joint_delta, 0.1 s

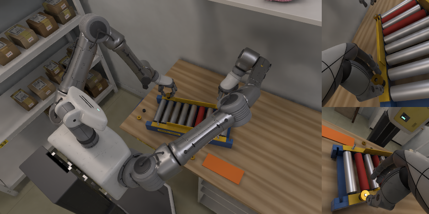R joints 94 44 -111 41 -38 110 29, 666 -265 156, 0 0 -100, -94 34 0, 36, tips 14 24 134, 25 77 135, 7 76 135, -11 43 71. L joints 134 29 -144 122 155 15 -14, 566 49 95, 0 0 -100, -60 80 0, 21, tips 15 -30 134, 26 -67 134, 6 -67 134, -11 -46 60. Torso joints 632. Base. Camera -41 -505 1103, 41 43 -80, 59 -80 -12

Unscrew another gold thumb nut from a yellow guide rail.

R500500500500500500500501t500499500i500500500m500499500r500500499 L501498500501498499498501t500500500i500500500m500500500r500501501 B500500500
